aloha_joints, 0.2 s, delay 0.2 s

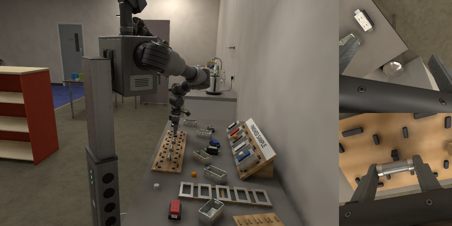R joints 72 -10 -113 80 -67 -14 41, 402 48 58, 0 0 -100, -65 -76 0, 53. L joints -51 142 28 108 -48 19 150, 501 387 318, 0 0 -100, 0 100 0, 110. Torso joints 929. Base. Camera -419 -1137 619, 52 80 -29, 84 -54 2
[-0.886, 2.474, 0.481, 1.882, -0.839, 0.325, 2.613, 1.00, 1.251, -0.173, -1.981, 1.392, -1.169, -0.247, 0.712, 0.48, 0.929, 0.000, 0.000, 0.000]

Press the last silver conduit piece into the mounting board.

[-0.886, 2.473, 0.481, 1.882, -0.839, 0.324, 2.613, 1.00, 1.219, -0.182, -2.002, 1.340, -1.137, -0.255, 0.674, 0.38, 0.929, 0.000, 0.000, 0.000]
